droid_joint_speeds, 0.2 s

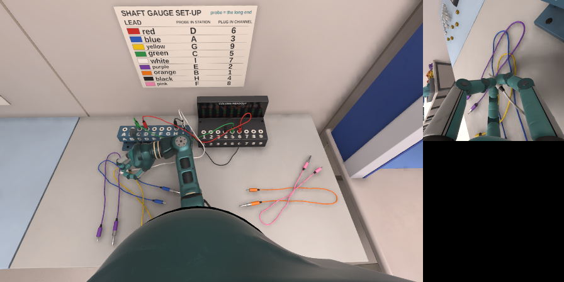R joints -2 17 81 90 -88 98, 475 234 927, 0 77 -64, 0 -64 -77, 3, tips 0 -3 147, 11 6 151, -12 7 152. Torso joints 702. Base. Camera 100 -14 1585, 55 -11 -83, -20 -98 0

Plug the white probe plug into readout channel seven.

[0.00, 0.00, 0.07, 0.00, 0.00, 0.06, 1.00, 0.000, 0.000, 0.000, 0.000, 0.000, 0.000, 0.000, 0.000, 0.000, 0.000, 0.000, 0.000, 0.00]
